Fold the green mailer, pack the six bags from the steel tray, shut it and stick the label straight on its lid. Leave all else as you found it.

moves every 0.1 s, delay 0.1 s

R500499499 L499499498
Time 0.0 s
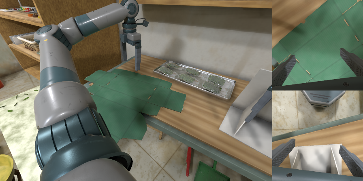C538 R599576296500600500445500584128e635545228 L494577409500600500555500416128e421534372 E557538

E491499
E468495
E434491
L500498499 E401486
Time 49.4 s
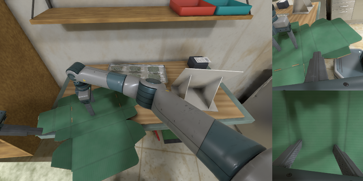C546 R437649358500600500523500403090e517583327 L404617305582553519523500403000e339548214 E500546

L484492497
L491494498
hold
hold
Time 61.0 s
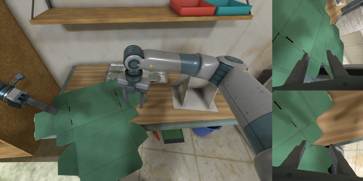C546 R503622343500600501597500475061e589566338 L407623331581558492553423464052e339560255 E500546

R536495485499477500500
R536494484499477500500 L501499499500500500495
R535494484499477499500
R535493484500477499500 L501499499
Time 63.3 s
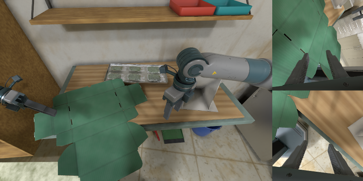C546 R543616327500600500579500561061e626563321 L406623330582557493552422466050e338560254 E500546

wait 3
Le501508501
Re498497501
Le501512499
hold
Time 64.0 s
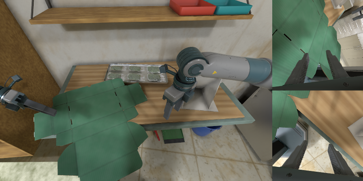C546 R543616327500600500579500561061e626562321 L406622330582557493552422466050e338561254 E500546

Le502513500
hold
Le502516499
L501500499
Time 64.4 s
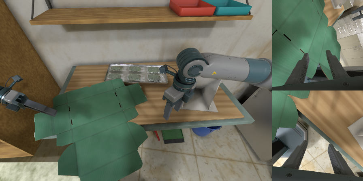C546 R543617327500600500579500561061e626562321 L406623330582557493552422466050e339565253 E500546

Le502518499
Le502518498
Le503520499
Le504520499
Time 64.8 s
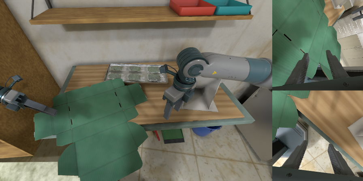C546 R543616327500600500579500561061e627562321 L406622330582557493552422466050e339570252 E500546

Le504521499
Le505524499
Le506527499
Le508529500
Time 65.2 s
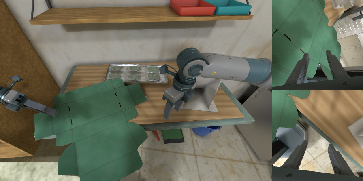C546 R543616327500600500579500561061e627562321 L406623330582557493552422466050e340577251 E500546

Le509532500
Le511535501
Le513538502
Le515540503
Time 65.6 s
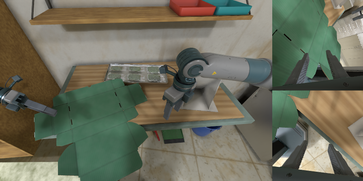C546 R543617327500600500579500561061e626562321 L406623330582557493552422466050e343587250 E500546

Le518542505
Le520543507
Le523542509
Le525542512
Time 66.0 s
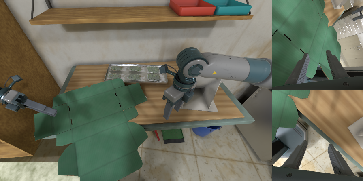C546 R543616327500600500579500561061e626562321 L406623330582557493552422466050e349601251 E500546

Le526538513
hold
hold
hold
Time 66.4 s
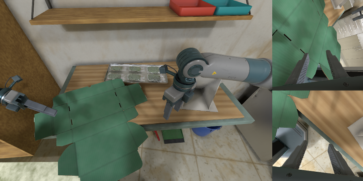C546 R543617327500600500579500561061e626562321 L406623330582557493552422466050e355610254 E500546

hold
L500501495499498498500
L499503492498496495503e497501485
L498505486496492491500e493498472
L497506482495490489494e491495463
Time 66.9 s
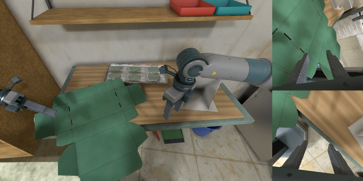C546 R542617327500600500579500561061e626562321 L406624329583555494551420468053e355611252 E500546

L496506479495488487500e495500458
L496507479495488486493
L495507479494487486500
L495508479494487486500
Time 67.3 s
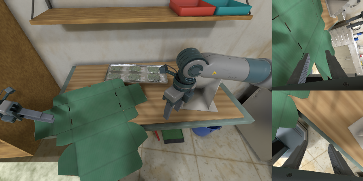C546 R543617327500600500579500561061e626562321 L405626324590543502542412478046e354611239 E500546

L495508478494487487500
L495508477494488486500
L494507477494488486500
L494507477494488486496
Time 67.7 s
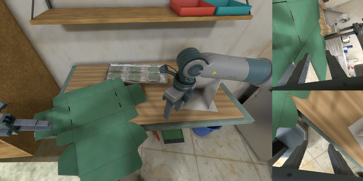C546 R543617327500600500579500561061e626562321 L403629316595527515528404492046e360618221 E500546

L494508478494488486500
L494509478494488486500
L494510478494487486500
L495513479495487487497
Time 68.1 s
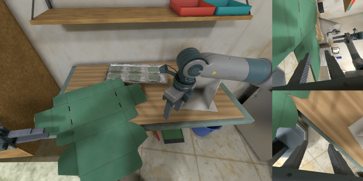C546 R543617327500600500579500561061e626562321 L400632310595514526515401500042e365622212 E500546

L497519482497489489507
L500524486499491491500
L503528492502494495500
L506530497504497498497
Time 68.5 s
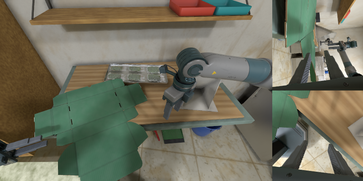C546 R542617327500600500579500561061e626562322 L399639303592502540499400506039e376629201 E500546

L512527502505499501500
L518522506504500502500
L525513510
L528506511
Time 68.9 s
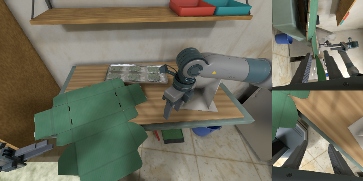C546 R542617327500600500579500561061e626562322 L402647304591499541499400501036e380633202 E500546

L526501510
L521500508
L513500505
hold
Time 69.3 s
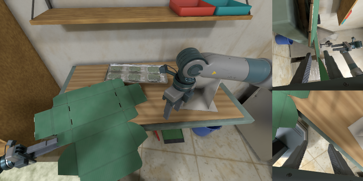C546 R542617327500600500579500561061e626562322 L411649308591500541500400500036e384636204 E500546

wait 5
L500499499
hold
hold
L500500499501500500464
L501500500
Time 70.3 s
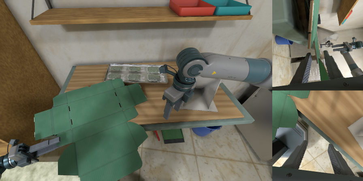C546 R542617327500600500579500561061e626562322 L412649308591500541500400500036e384636204 E500546

L501500500
hold
hold
L501498499497500499500
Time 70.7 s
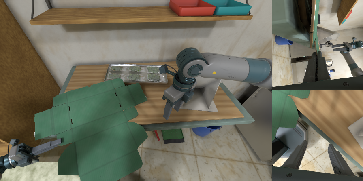C546 R542617327500600500579500561061e626562322 L412650308591500541500400500001e384637204 E500546

L500497499494500498500
L501496499491500496500
L501494499489500495500
L501493500486500493500
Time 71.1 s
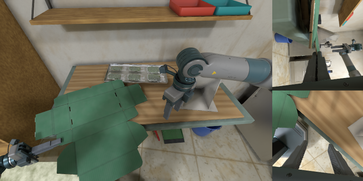C546 R542617327500600500579500561061e626562322 L411649308591500541497400507001e383636204 E500546

L501491500483500492500
L500491501481500491500
L500490501480500491500
L499490502480500491500
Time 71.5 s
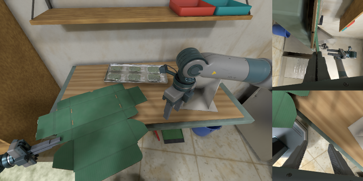C546 R542617327500600500579500561061e626562322 L412646309591500541488404526001e380633203 E500546

L499490502479500491500
L499491503479500491500e481484501
L498491504479500491500
L498491504479500491500
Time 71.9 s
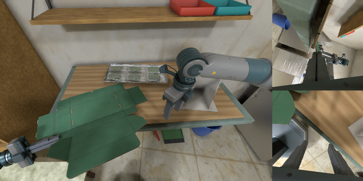C546 R542617327500600500579500561061e626562322 L411643310591500542478415548001e375629202 E500546

L497492505479500491500
L498492505479500491500
L498493506479500491500
L498493506478500490500
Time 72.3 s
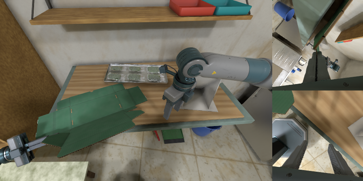C546 R542617327500600500579500561061e626562322 L410641312591500541470431566001e370624203 E500546

L498493506478500490500
L497494507478500490500
L497495507478500491500
L497495507478500491500e490491509
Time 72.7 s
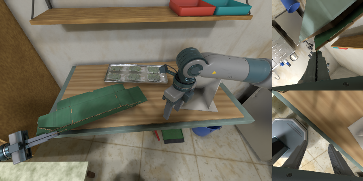C546 R542617327500600500579500561061e626562322 L409638315591500541463456582001e364618206 E500546

L498495507478500491500e495497509
L498496507478500491500e496498509
L498496508478500491500e496499509
L497497508478500491500e497500509
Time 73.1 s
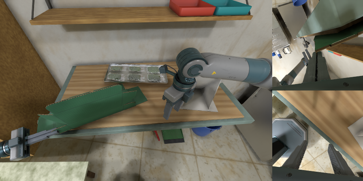C546 R542617327500600500579500561061e626562322 L408637318591500541460481589001e362617209 E500546

L496498508479500491500e496499510
L496498508479499491500e498500509
L496499508479499491500e499502509
L497500508478499491500e498501509
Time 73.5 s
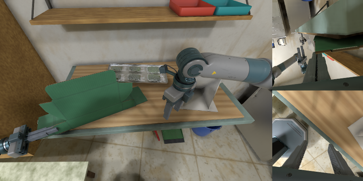C546 R542617327500600500579500561061e626562322 L406637321591500541459507591001e362618211 E500546

L497501508478500491500e499502511
L497501508478500491500e500503511
L497502508479500491500
L497503508479500491500
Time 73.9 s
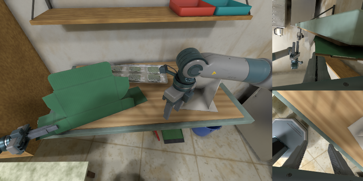C546 R542617327500600500579500561061e626562321 L405638323591500541461530587001e362619214 E500546

L497503508479500491500e496498510
L497504507478499491500e499502509
L497505507479499492500e500503508
L498504505482500493500e500502507
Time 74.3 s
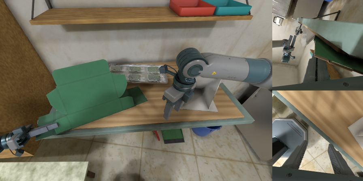C546 R542617327500600500579500561061e626562321 L404639326591500541466557575001e361619218 E500546

L499503504485500494500e501503507
L500502503489500496500e502504505
L500502502492500497500e504505504
hold
